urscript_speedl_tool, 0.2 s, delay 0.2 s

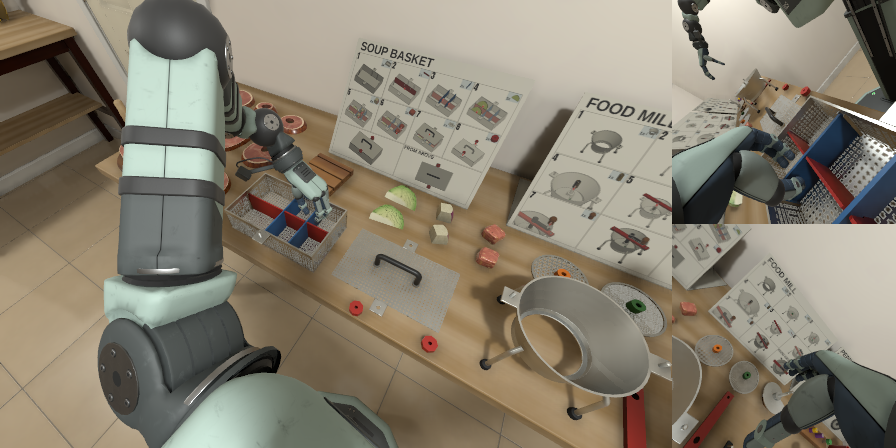R 501 288 104, 0 100 0, 61 0 79, 81, tips 13 -10 103, 18 89 104, 3 89 105, -11 90 102. L -53 484 402, 6 100 -7, -83 9 54, 21, tips 12 -22 104, 20 -56 105, 6 -57 105, -8 -34 55. Base. Head 38 52. Camera 546, 0 79 61, 100 0 0

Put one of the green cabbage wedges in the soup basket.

speedl(in_tool([0.000, -0.003, -0.001, 0.00, 0.00, 0.00]), a=5) # right
rq_move(0) # right
set_thumb([0.000, 0.000, 0.000]) # right
set_index([0.000, 0.000, 0.000]) # right
set_middle([0.000, 0.000, 0.000]) # right
set_ring([0.000, 0.000, 0.000]) # right
speedl(in_tool([-0.120, -0.139, -0.058, -0.13, -0.14, -0.19]), a=5) # left
rq_move(189) # left
set_thumb([0.000, 0.000, 0.000]) # left
set_index([0.000, 0.000, 0.000]) # left
set_middle([0.000, 0.000, 0.000]) # left
set_ring([0.000, 0.000, 0.000]) # left
set_base([0.000, 0.000, 0.00])
set_head([0.00, 0.00])
